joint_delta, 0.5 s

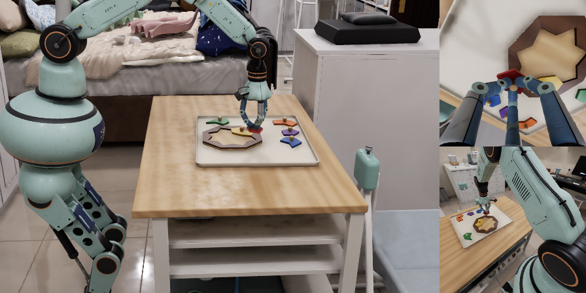R joints 6 45 79 1 48 -110, 575 -58 80, 0 0 -100, -24 97 0, 9, tips 0 -11 146, 11 6 146, -12 7 146. Torso joints 275. Base. Camera 368 -1632 661, 5 92 -39, 100 -5 1

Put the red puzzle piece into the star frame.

R489489527497484313491t500512493i484491490m516491490 B500500500
